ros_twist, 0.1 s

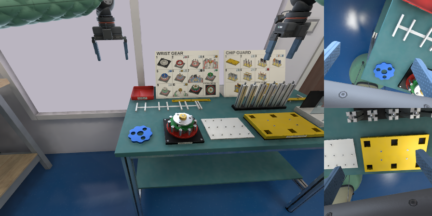R 613 -642 300, 0 0 -100, 0 -100 0, 110. L 823 47 286, 0 0 -100, -3 -100 0, 110. Base. Camera 147 -24 425, 82 -19 -54, -23 -97 0

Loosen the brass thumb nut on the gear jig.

right_twist: {linear: {x: 0.003, y: -0.006, z: -0.006}, angular: {x: 0.00, y: 0.00, z: 0.00}}
right_gripper: {position: 0.110}
left_twist: {linear: {x: -0.147, y: -0.138, z: -0.056}, angular: {x: 0.00, y: 0.01, z: -0.96}}
left_gripper: {position: 0.110}
cmd_vel: {linear: {x: 0.000, y: 0.000}, angular: {z: 0.00}}
